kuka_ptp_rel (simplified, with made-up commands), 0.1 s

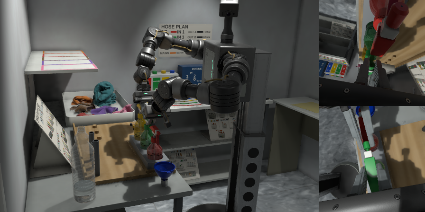R joints 107 -11 -119 84 -27 21 -87, 461 192 218, -13 48 -87, 96 26 0, 21. L joints 73 71 -79 125 -47 10 -111, 443 256 214, 19 -68 -71, 96 27 0, 13. Torso joints 803. Base. Camera 511 1618 695, -7 -96 -29, -100 7 2

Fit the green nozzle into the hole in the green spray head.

R: GRIP(0.1)
L: PTP_REL {A1 0.02, A2 -0.21, A3 0.02, A4 -0.01, A5 -0.02, A6 -0.14, A7 0.14}
L: GRIP(0.3)
